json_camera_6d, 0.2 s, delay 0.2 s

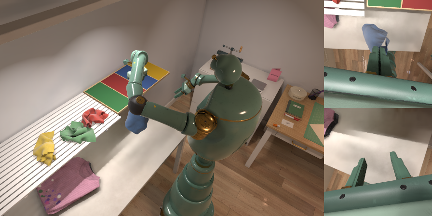R 105 -101 1706, -74 48 46, 9 -61 79, 49. L -155 -130 1352, -18 62 76, 71 -45 54, 2. Base. Camera 2302, 8 -71 -70
{"right": {"position": [0.105, -0.101, 1.706], "rotation": [-0.663, -0.627, -0.409, 0.092, -0.610, 0.787], "gripper": 0.049}, "left": {"position": [-0.155, -0.130, 1.352], "rotation": [-0.677, -0.641, 0.363, 0.714, -0.451, 0.536], "gripper": 0.002}, "base": [0.000, 0.000, 0.000]}

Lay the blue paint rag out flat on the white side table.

{"right": {"position": [0.052, -0.075, 1.673], "rotation": [-0.506, -0.643, -0.575, -0.094, -0.622, 0.778], "gripper": 0.049}, "left": {"position": [-0.155, -0.130, 1.352], "rotation": [-0.676, -0.641, 0.363, 0.715, -0.451, 0.535], "gripper": 0.002}, "base": [0.000, 0.000, 0.000]}
